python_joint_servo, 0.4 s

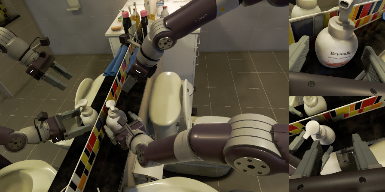R joints -6 28 30 60 164 -26 25, 675 -157 206, 59 -6 -80, -12 -99 -1, 54. L joints -13 72 20 44 127 40 35, 722 -83 68, 67 -68 -28, -71 -70 -1, 94. Torso joints 840. Camera 484 321 616, 21 -69 -69, -98 -17 -13
right.servo_j([-0.098, 0.491, 0.526, 1.055, 2.860, -0.457, 0.440])
right.gripper.move(0.054)
left.servo_j([-0.229, 1.260, 0.344, 0.761, 2.215, 0.693, 0.616])
left.gripper.move(0.094)
torso.move(0.840)

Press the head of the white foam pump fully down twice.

right.servo_j([-0.060, 0.419, 0.487, 1.232, 2.884, -0.403, 0.393])
right.gripper.move(0.060)
left.servo_j([-0.159, 0.870, 0.517, 1.117, 2.139, 0.695, 0.579])
